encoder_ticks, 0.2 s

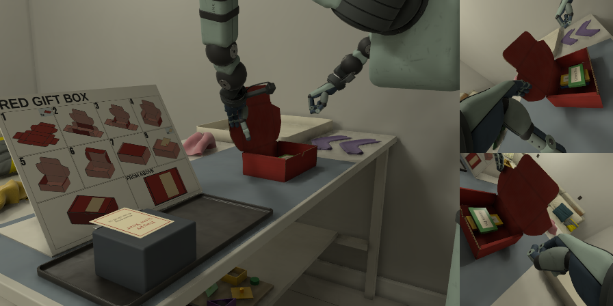R joints 123 56 20 99 6 -14 -73, 507 -297 923, -7 16 -98, 85 52 3, 0, tips 29 55 86, 17 35 53, 4 34 54, -8 32 49. L joints 120 20 15 114 -18 14 -48, 475 77 921, -4 -25 -97, -80 58 -12, 81, tips 13 24 96, 18 -103 96, 3 -103 97, -10 -103 94. Torso joints 785. Base. Camera -275 858 1123, 70 -68 -23, -70 -72 1
3451,2684,2272,3174,2111,1888,1222,0,29,55,86,17,35,53,4,34,54,-8,32,49,3412,2278,2218,3347,1841,2211,1500,81,13,24,96,18,-103,96,3,-103,97,-10,-103,94,785,0,0,2048

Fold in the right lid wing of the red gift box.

3450,2684,2272,3173,2111,1887,1222,0,29,55,86,17,35,54,4,34,54,-8,32,49,3444,2366,2159,3374,1823,2216,1503,81,13,24,96,18,-103,96,3,-102,97,-11,-104,94,785,0,0,2048
